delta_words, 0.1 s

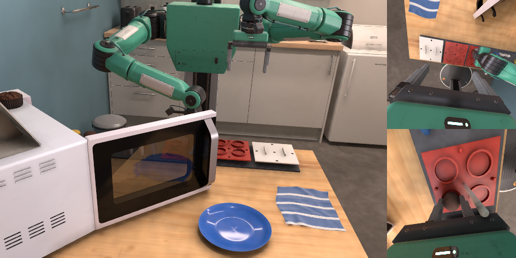R 20 598 1160, 0 100 1, 8 -1 100, 40. L 193 275 1147, 0 100 0, -100 0 9, 110. Base. Camera 634, 2 41 91, 100 -4 0

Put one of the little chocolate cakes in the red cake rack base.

R right 0 tipaway 0 open 14 B500500500
